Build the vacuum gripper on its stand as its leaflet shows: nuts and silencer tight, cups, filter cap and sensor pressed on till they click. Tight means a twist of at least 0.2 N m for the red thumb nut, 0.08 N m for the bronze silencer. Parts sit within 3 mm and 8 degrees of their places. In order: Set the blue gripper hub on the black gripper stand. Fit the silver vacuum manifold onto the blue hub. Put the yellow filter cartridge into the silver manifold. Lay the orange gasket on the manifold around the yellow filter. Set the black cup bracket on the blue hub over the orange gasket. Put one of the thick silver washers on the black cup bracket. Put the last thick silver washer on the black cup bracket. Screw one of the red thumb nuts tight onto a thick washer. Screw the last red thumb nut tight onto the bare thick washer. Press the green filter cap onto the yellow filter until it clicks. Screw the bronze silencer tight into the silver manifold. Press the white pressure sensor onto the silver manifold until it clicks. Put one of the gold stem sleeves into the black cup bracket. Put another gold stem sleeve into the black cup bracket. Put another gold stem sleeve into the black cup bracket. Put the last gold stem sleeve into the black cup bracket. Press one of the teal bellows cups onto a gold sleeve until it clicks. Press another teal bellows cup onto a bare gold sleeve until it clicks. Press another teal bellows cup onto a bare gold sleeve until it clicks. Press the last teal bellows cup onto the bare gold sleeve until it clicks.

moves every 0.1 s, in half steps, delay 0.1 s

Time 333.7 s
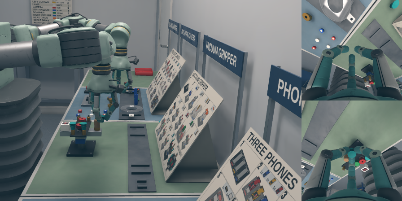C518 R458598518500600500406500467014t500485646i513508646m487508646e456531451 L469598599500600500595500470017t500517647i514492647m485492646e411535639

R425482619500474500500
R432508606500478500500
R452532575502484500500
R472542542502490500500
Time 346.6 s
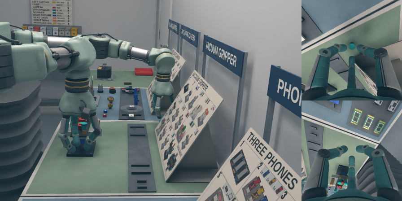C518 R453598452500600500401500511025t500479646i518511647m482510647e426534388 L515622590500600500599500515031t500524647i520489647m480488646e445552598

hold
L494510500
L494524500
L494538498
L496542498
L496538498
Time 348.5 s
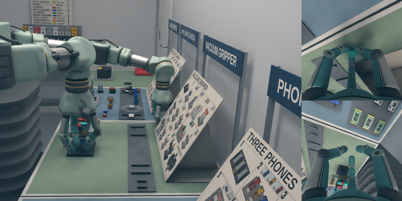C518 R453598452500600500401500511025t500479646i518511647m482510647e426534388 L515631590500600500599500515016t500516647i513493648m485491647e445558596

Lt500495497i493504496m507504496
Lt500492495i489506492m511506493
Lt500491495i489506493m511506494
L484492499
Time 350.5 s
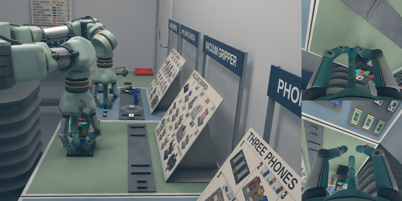C518 R453598452500600500401500511025t500479646i518511647m482510647e426534388 L454601554501600501588499453014t500515646i512493646m486491646e431535620

L385462417498534502500m509507495
L395488424498528502500
L425518446500522502500
L456536469
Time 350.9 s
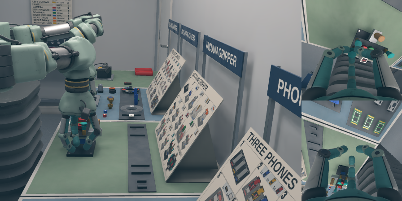C518 R453598452500600500401500511025t500479646i518511647m482510647e426534388 L437597541501600500579500439014t500515646i512493646m486492646e437533611

L481534487
hold
hold
hold
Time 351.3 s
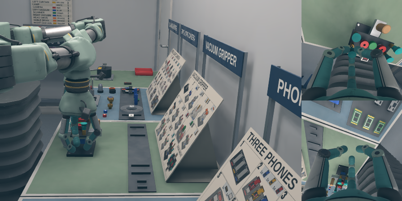C518 R453598452500600500401500511025t500479646i518511647m482510647e426534388 L435601540500600500577500437014t500515646i512493646m486492646e439536609

hold
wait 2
L500498502
L502500502
hold
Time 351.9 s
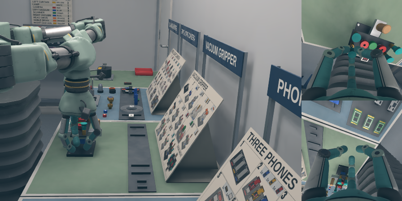C518 R453598452500600500401500511025t500479646i518511647m482510647e426534388 L435602540500600500577500437014t500515646i512493646m486492646e439536609

hold
L498498502
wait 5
L498500502498500502500
L500504502496500506500
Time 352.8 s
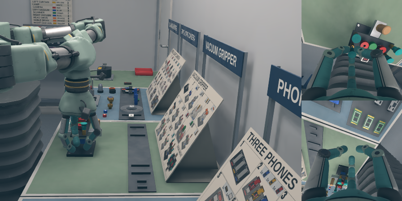C518 R453598452500600500401500511025t500479646i518511647m482510647e426534388 L436602540500600500577500437014t500515646i512493646m486492646e439537609

L500506502494500506500
L498508502
L498508502
L498506502
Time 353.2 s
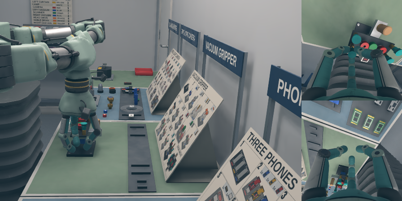C518 R453598452500600500401500511025t500479646i518511647m482510647e426534388 L436603540497600498577501437014t500515646i512493646m486492646e438539611

L498508502
L498510502
L496512500
L496514500
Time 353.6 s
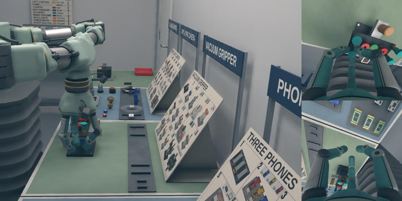C518 R453598452500600500401500511025t500479646i518511647m482510647e426534388 L436605540497600498577501437014t500515646i512493646m486492646e438540611

L496510500
hold
L498496500
hold
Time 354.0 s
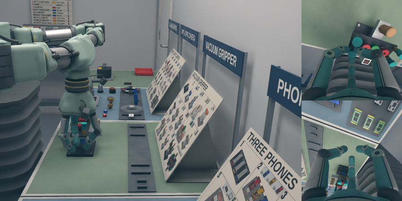C518 R453598452500600500401500511025t500479646i518511647m482510647e426534388 L436606540497600498577501437014t500515646i512493646m486492646e438540611

hold
hold
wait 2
Lt500496498i494503497m505504497
Lt500499500i499500500m501500500
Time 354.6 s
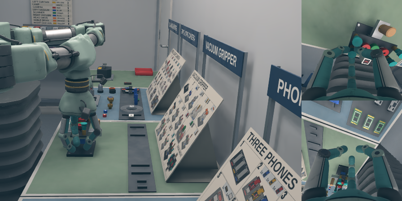C518 R453598452500600500401500511025t500479646i518511647m482510647e426534388 L436605540497600498577501437018t500517646i513492647m485491646e438540611

Lt500501500i501499500m499499500
Lt500503500i502499500m498499500
Lt500503500i503499500m497499500
hold
Lt500501500m499500500
Lt500501500i502498500
L498488502t500501500i502498500
L498468504t500501500m499499500
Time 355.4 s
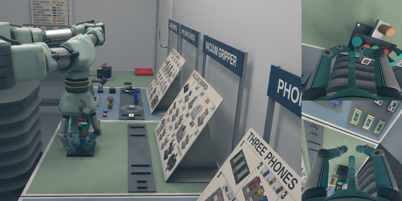C518 R453598452500600500401500511025t500479646i518511647m482510647e426534388 L436605540497600498577501437024t500520646i517490647m483490646e438540611

L499446518500494500500t500501500
L505432548500482500500i501500500
L509436582502466500500
L513460613502452500500
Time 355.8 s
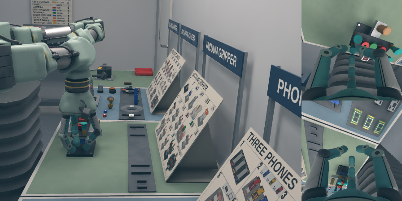C518 R453598452500600500401500511025t500479646i518511647m482510647e426534388 L436598543497600498580501440026t500521646i518490647m482489646e434535616

L516484633502442500500
L517502643504434500500
L517510645504430498500
L517512645504430498500
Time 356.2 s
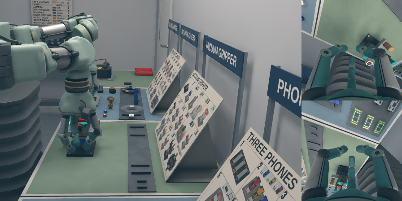C518 R453598452500600500401500511025t500479646i518511647m482510647e426534388 L440595566498600498596501472026t500521646i518490647m482489646e418535633

L516512641504434498500
L516512637504442498500
L515510625504454498500
L512508603502468500500
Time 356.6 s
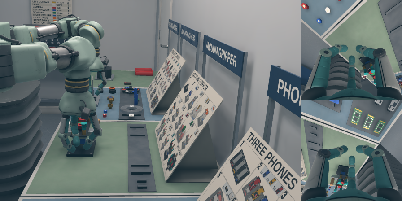C518 R453598452500600500401500511025t500479646i518511647m482510647e426534388 L443598588499600499600501505026t500521646i518490647m482489646e402539645

L508506574502482500500
L504502542
hold
hold
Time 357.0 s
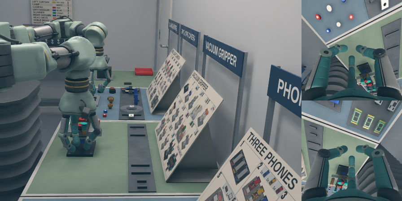C518 R453598453500600500401500511025t500479646i518511647m482510647e426534388 L444599597499600499599501513026t500521646i518490647m482489646e396540648

hold
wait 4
L498496496
hold
hold
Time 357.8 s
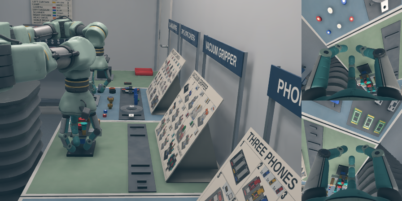C518 R453598452500600500401500511025t500479646i518511647m482510647e426534388 L444599597499600500599501513026t500521646i518490647m482489646e396540648

hold
hold
hold
hold
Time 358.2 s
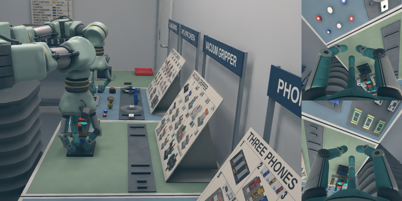C518 R453598452500600500401500511025t500479646i518511647m482510647e426534388 L444598597499600500599501513026t500521646i518490647m482489646e396540648

hold
hold
hold
hold
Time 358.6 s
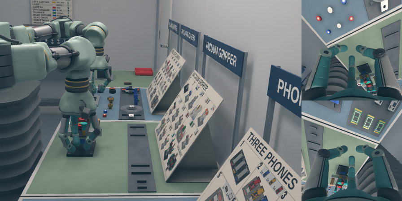C518 R453598452500600500401500511025t500479646i518511647m482510647e426534388 L444598597499600500599501513026t500521646i518490647m482489646e396540648

done
